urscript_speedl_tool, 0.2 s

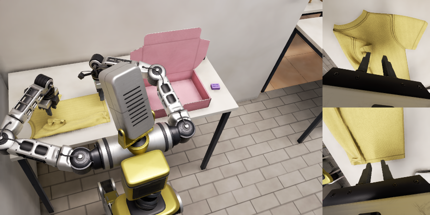R -207 1129 985, 6 98 -16, -32 17 93, 27. L -431 1123 872, -5 100 7, 23 -6 97, 34. Base. Camera 1196, 7 77 64, 100 -9 0

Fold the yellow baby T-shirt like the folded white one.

speedl(in_tool([-0.009, 0.068, -0.005, -0.18, 0.02, 0.00]), a=5) # right
rq_move(192) # right
speedl(in_tool([-0.011, -0.014, -0.016, 0.09, -0.06, -0.63]), a=5) # left
rq_move(177) # left
set_base([0.000, 0.000, 0.00])
